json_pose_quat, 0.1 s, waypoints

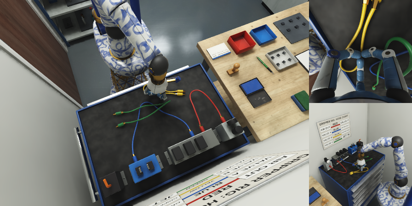R 456 59 10, 0 -1 -100, 74 -68 0, 4, tips 0 -7 133, 9 6 134, -11 6 128. Base. Camera 767 -82 786, -33 13 -94, 40 92 -1
{"arm": {"position": [0.456, 0.059, 0.010], "rotation": [0.004, 0.916, 0.402, -0.003], "gripper": 0.004, "thumb": [0.000, -0.007, 0.133], "index": [0.009, 0.006, 0.134], "middle": [-0.011, 0.006, 0.128]}, "base": [0.000, 0.000, 0.000]}

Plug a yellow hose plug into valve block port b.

{"arm": {"position": [0.455, 0.056, 0.005], "rotation": [0.004, 0.914, 0.406, -0.003], "gripper": 0.000, "thumb": [0.000, -0.001, 0.128], "index": [-0.002, -0.001, 0.126], "middle": [-0.010, 0.006, 0.128]}, "base": [0.000, 0.000, -0.001]}
